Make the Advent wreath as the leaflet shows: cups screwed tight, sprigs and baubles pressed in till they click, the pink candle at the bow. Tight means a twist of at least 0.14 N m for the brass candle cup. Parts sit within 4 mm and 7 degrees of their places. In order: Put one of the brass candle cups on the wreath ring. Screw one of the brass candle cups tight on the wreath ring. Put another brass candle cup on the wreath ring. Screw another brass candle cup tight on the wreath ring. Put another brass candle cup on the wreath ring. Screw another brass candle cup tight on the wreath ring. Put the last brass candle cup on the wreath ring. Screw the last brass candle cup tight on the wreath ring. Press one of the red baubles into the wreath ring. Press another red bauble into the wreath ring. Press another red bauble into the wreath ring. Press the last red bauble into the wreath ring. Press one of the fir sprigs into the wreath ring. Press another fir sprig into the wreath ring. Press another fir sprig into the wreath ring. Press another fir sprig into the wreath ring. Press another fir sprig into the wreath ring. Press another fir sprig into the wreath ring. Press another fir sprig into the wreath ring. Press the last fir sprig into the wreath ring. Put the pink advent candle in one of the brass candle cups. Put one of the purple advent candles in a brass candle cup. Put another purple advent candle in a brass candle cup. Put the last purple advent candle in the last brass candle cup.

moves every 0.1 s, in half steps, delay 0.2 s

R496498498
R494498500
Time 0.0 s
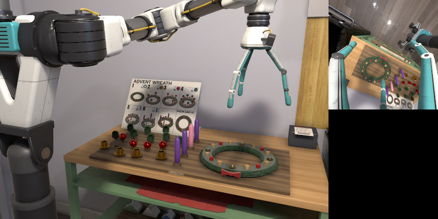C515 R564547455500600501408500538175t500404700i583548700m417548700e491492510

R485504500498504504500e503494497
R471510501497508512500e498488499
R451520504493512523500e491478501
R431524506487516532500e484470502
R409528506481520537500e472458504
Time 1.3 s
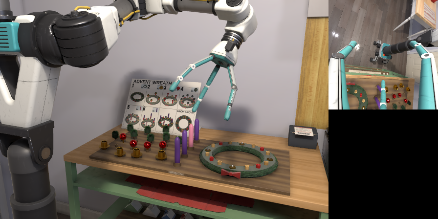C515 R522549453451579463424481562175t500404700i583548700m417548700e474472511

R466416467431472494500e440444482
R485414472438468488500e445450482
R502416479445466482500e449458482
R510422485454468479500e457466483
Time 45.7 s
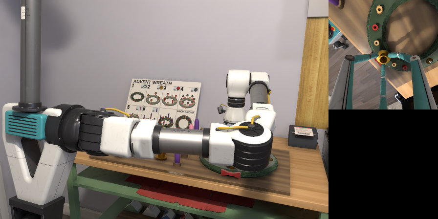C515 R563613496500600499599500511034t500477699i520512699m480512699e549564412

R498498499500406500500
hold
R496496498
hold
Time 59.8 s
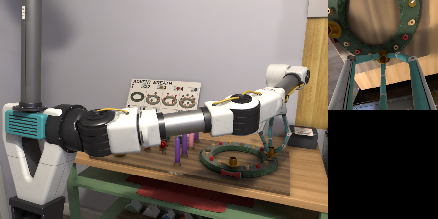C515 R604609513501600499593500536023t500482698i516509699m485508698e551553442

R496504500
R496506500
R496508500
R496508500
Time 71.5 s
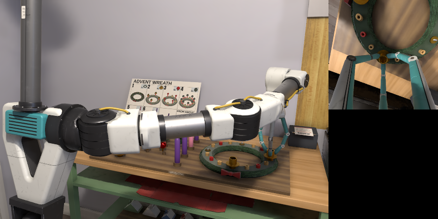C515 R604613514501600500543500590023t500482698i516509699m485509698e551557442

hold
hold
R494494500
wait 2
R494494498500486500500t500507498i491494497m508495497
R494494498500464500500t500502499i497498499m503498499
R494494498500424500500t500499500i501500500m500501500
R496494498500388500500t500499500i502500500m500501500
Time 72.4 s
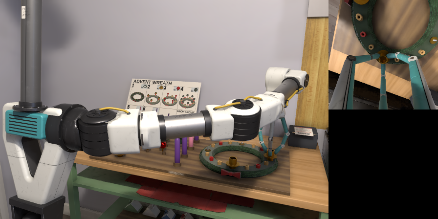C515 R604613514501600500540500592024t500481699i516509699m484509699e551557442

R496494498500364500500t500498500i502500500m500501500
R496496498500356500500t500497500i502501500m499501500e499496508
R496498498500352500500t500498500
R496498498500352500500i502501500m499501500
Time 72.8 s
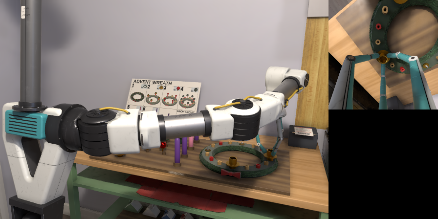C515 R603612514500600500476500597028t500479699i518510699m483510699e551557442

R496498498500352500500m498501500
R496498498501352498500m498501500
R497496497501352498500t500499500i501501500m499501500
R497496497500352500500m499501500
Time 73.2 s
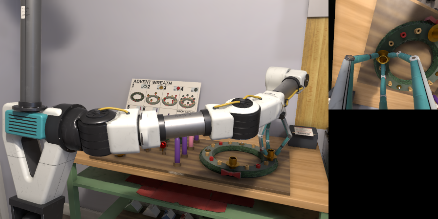C515 R603613514500600500410500544032t500477699i520511699m481511699e551556442

R497496497500352500500
R496498498500352500500
R496496498500352500500
R496496498500352500500e498494510
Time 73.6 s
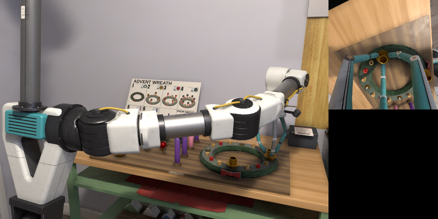C515 R603612513499600500409500458035t500476699i520512699m479512699e551556442

R496496498500352500500
R496496498502352501500
R496496498502352501500
R498496499500352500500
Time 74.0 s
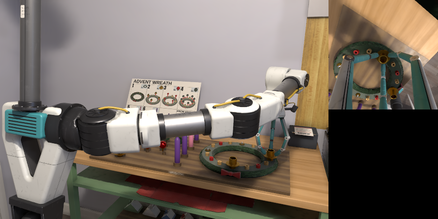C515 R603612513499600500474500403035t500476699i520512699m479512699e551556442

R497496501500352500500
R496496498501352498500
R496496498500352500500
R497496497500350500500
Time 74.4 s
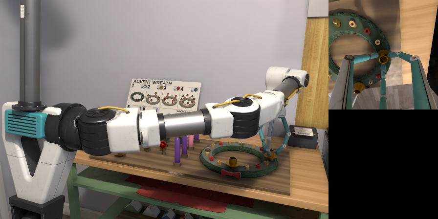C515 R604612513499600499558500419035t500476699i520512699m479512699e551556442

R496496498500350500500
R496496500500360500500
R496496498500402500500
R496496498500448500500
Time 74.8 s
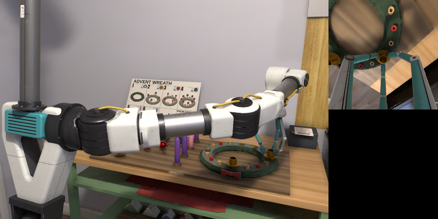C515 R604612514500600499600500494035t500476699i520512699m479512699e551556442

hold
hold
hold
hold
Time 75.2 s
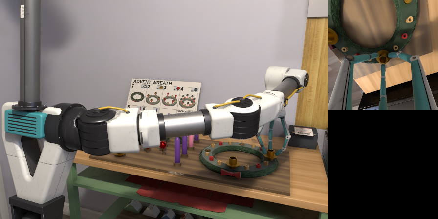C515 R604612514500600499596500526035t500476699i520512699m479512699e551556442

hold
R496498498
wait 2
R496498498500508500500t500503500i496498500m504498500
R496498500500522500500
R496498500500562500500t500503500i496498500
R496498498500604500500t500503500i497498500m504498500e499496508
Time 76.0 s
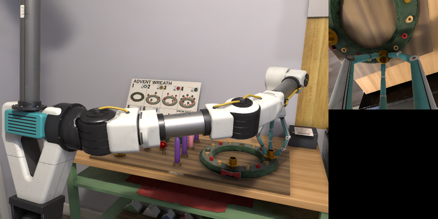C515 R604612514500600499597500524030t500478699i518511699m481511699e551556442

R496498498500636500500t500503500m499500500
R496496498500646500500t500499501i500499500m500499500
R496496498501650498500t500504499i492496498m507495498
R496496498501650498500t500510497i485492495m515491495
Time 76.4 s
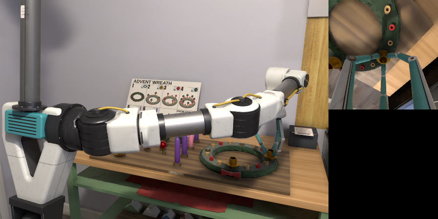C515 R604613514499600499593500464027t500481699i517509700m482511700e551555442

R497496497501650498500t500514495i480490492m520488492
R496496498500650500500i480491492m517488493
R496494498500650500500m516487493
R496494498500650500500
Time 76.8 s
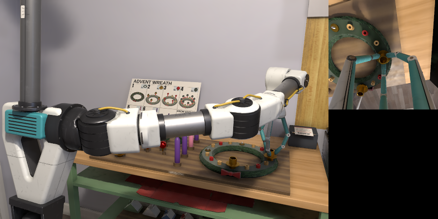C515 R604613513499600500531500405023t500482698i517507699m485511699e551556442

R496494498500650500500
R494494498500650500500t500512496i480493493m516486493e500498506
R494494498500650500500
R494494500500650500500t500510497i483494494m513488494
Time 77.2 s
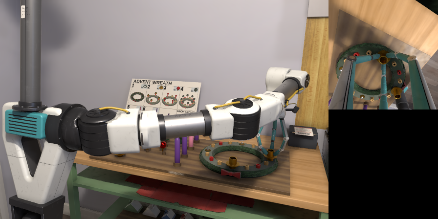C515 R604613513499600500446500416023t500482698i516507699m485510699e551556442

R496494500501650498500t500512496i481493493m515487493
R496494500500650500500t500513496m516486493
R496494500500650500500i480493493
R496494500500652500500
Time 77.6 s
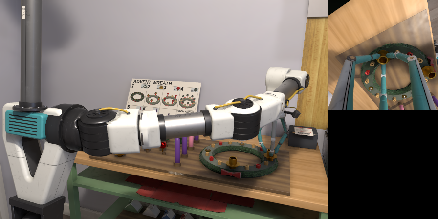C515 R603613513500600501401500489023t500482698i516507699m485510699e551556442

R496494500500652500500
R496494500500650500500
R496494500500650500500e498496510
R496494498500650500500
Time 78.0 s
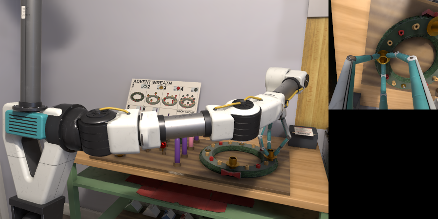C515 R603613514500600501430500571023t500482699i516507699m485510699e551557441

R498494499500650500500
R498494499500642500500
R498494499500602500500m515486493
hold
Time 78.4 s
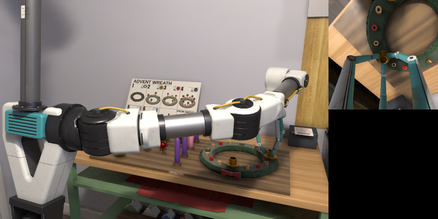C515 R603613514501600500511500599023t500482699i516507699m485509699e551556442

hold
hold
hold
R496494498500484500500t500510497i486495495m512489495
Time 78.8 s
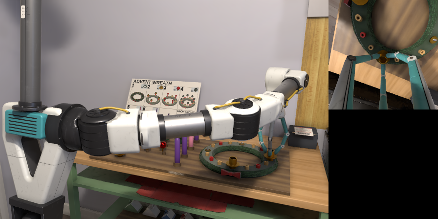C515 R603613514500600500543500590023t500482699i516507699m484509699e551557442

R496494498500464500500t500503499i495498499m504496499
R496494498500424500500t500499500i501500500m500501500
R497496497501388498500t500499500i501500500m500501500
R496496498501362498500t500499500i502500500m499502500
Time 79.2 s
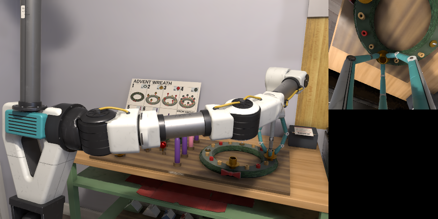C515 R603613514500600500532500595025t500480699i516508699m483508699e551557442

R496496498500354500500t500498500m498502500
R498496499500352500500t500498500i502501500
R498496499500352500500
R496498498500352500500i502501500
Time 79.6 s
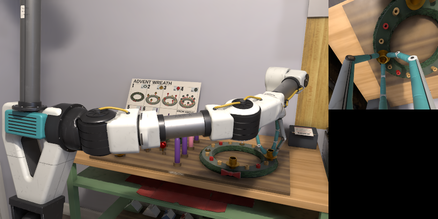C515 R603612514500600501455500589030t500478699i518509700m481510700e551557442

R494498498500352500500i502502500m499501500e499494508
R494498498501352498500i501502500
R494494498501352498500t500499501
R497496497501352498500i500501500
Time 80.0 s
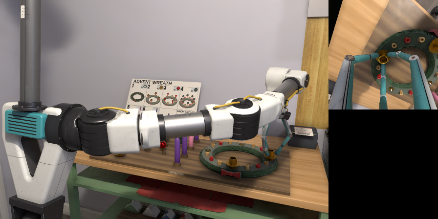C515 R603613514499600501403499522033t500477699i521510700m480511700e551557442

R498496499500352500500t500499500
R498498499500352500500
R496496498500352500500
R496496498500352500500
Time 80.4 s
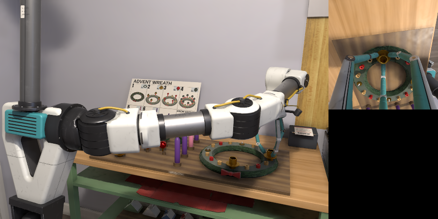C515 R603613513499600501421500439035t500476699i521512700m480512700e551556442

R496496498500352500500
R496496498500352500500
R496496498500352500500
R496496498502352501500
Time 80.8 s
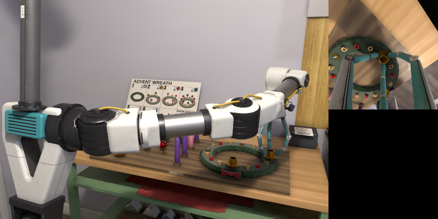C515 R604613513499600500497500400035t500476699i521512700m480512700e551556442

R496498498502350501500
R496498498500350500500e500496506
R496498498500352500500
R498496499500352500500
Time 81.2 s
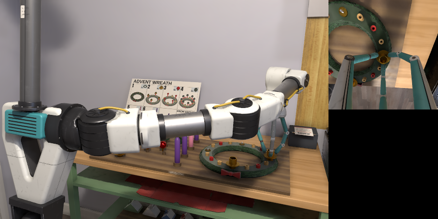C515 R604613514499600499575500434035t500476699i521512700m480512700e551556442

R498494499500360500500
R496494498500400500500
R496496498
hold
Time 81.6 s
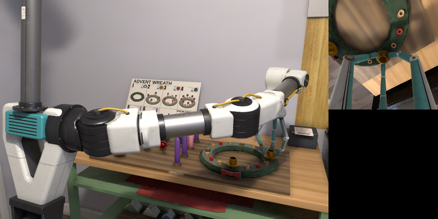C515 R604613514500600499599500513035t500476699i521512700m480512700e551555442

hold
hold
R496496498502508501500t500502500i497499500m503498500
R496498498500522500500t500504500i495497500m504497500
R496498498500558500500t500504500m504497500
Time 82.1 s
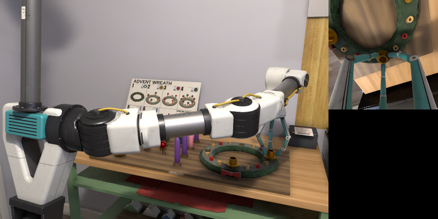C515 R604613514500600499596500527035t500476699i521512700m480512700e551555443

R496498498500596500500t500504500i496498500m504498500
R496498498501624498500t500501500i498499499m502499499
R496498498501636498500t500506498i491495497m509494497
R496498498500638500500t500512496i485492494m515489494
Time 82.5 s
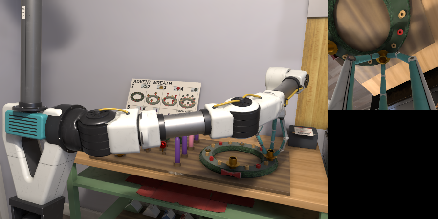C515 R604613514500600499600500498026t500480699i517509700m483510700e551556443

R496496498500640500500t500512496i484492494m516487493e498500510
R496496498500638500500t500509498i487494496m512489495
R494494498500638500500
R496494498500638500500t500508497i488495496m512488495
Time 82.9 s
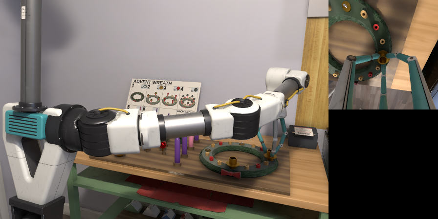C515 R604613513499600499568500426023t500482699i515508699m485511699e551556442

R496496500500640500500
R496494500500640500500t500509497i486494495m512487494
R496494500501640498500t500511497i485493494m515486493
R496494500501638498500t500512496i483492493m517485492e501496507
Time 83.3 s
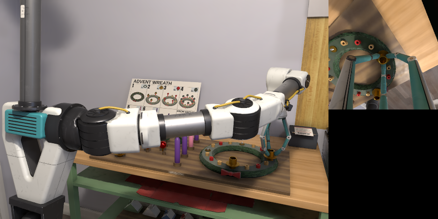C515 R604613513499600500492500400023t500482698i515508699m485510699e551556442

R495494502500638500500t500513496i482491493m518484492
R495494502500638500500
R495494502500638500500m517484492
R495494502501638498500
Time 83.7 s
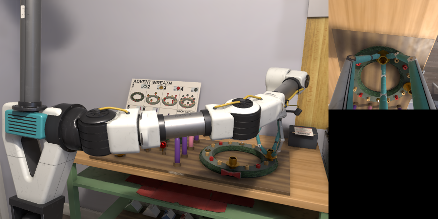C515 R603613513499600500421500439023t500482698i514508699m485510699e551556442

R497494501501638498500
R497494501501640498500
R497494501500640500500
R499494502500640500500i482492493m516483492
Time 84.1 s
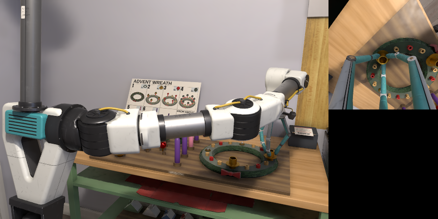C515 R603613513500600501401500516022t500482698i515508699m485510699e551557441

R500494500500638500500
R500494500501638498500e499494508
R499494497501640498500i480494493m514482492
R499492497500640500500i479497493m513480492
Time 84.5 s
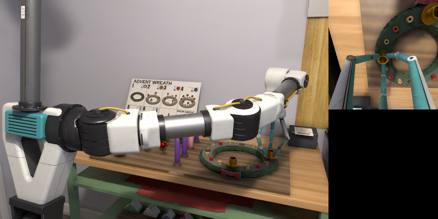C515 R603613514500600500445500583023t500482698i515507699m486510699e551557442

R496494498500632500500i476500493m514484493
R496496498500458500500
Ri475505493m513481493
Ri478499494
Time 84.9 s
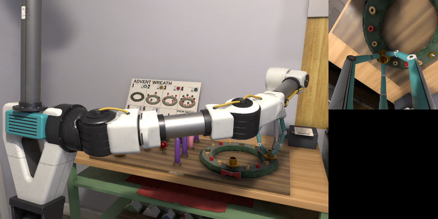C515 R604613514500600499523500597023t500482698i518502699m486510699e551556442

R499498497i481494493
Ri485488494m518487492
R499498497501502498500t500520493i479483490m527485488
R499498497501510498500t500521492i477481489m529485487
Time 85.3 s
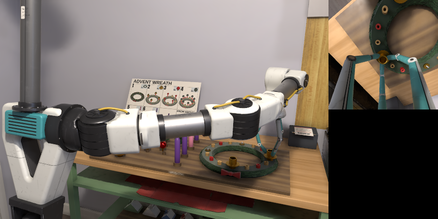C515 R603613514501600500486500599023t500482698i511513699m482505699e551556442

R499498497500518500500
R499498497500522500500i477480489
R499498497500524500500i477479488m528484487
R497498497500524500500
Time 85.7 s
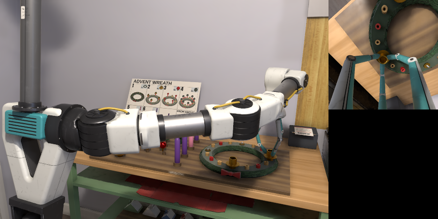C515 R603613514501600500490500599022t500482698i512512699m484506699e551557442

R497498497498524499500
R497496497498524499500
R496496498500524500500
R495498496500524500500
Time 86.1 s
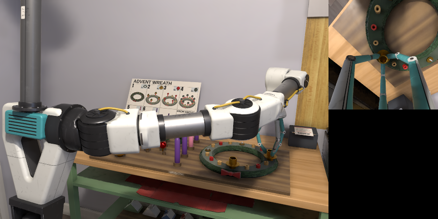C515 R604613514501600500504500600022t500482698i515510699m486508699e551557442

R495498496500524500500i472482487m523482488
R495496496500524500500
R494496498500524500500
R494496498500522500500i471484487m522479488
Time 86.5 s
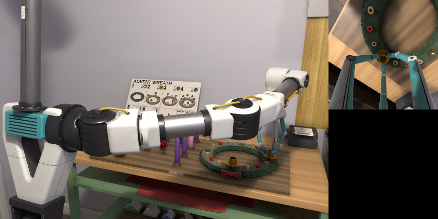C515 R604613514501600500518500598022t500482698i516508699m487509698e551557442

R494496498498522499500
R494496498498524499500
R494496498500520500500i469487487m521476488
hold
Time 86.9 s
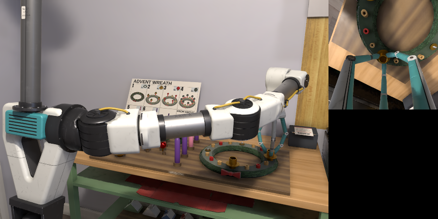C515 R604613514501600500531500595022t500482698i517506699m488510698e551557442

Rt500521493i469489488m520474488
hold
Ri468490488m519473488
hold
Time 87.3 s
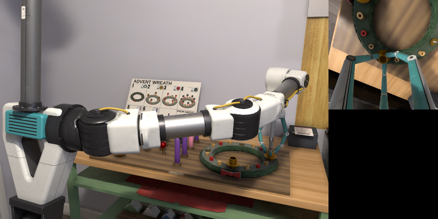C515 R604613514501600500539500592022t500482698i516505699m488511699e551557442

Rt500511497i484495495m511488495
Rt500501500i501500500m501500500
Rt500499500m499500500
Rt500498500i501500500m499500500
Rt500498500i501501500m498499500
Rt500497500i502501500m498500500
Rt500494501i506506500m490502500
Ri505506500m490502500
Ri503505500m493501500
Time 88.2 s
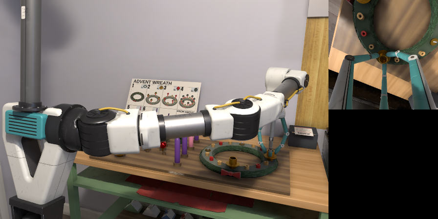C515 R604613514501600500539500592030t500477698i520507699m485514699e551557442

Rt500498500m498499500
Ri500501500
R496496498i500501500
R496482498
R497458497
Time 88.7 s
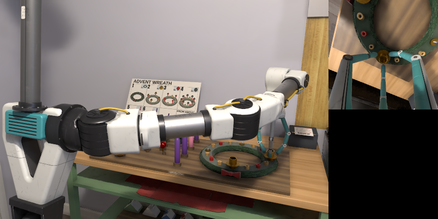C515 R604613514501600500539500592043t500472699i524513699m476514699e551557442

R480432501501484498500
R446410506501458498500
R407410512501434498500
R374422514500420500500
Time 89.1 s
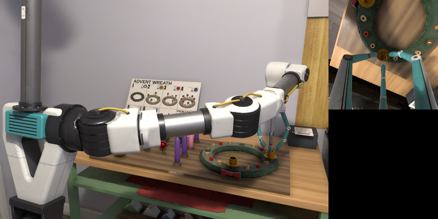C515 R602606514501600500535500594043t500472699i524514699m476514699e551555443

R355444517500414500500e502492479
R344462517497412501500e500496483
R339474519499412502500e500498489
R335480519499410502500
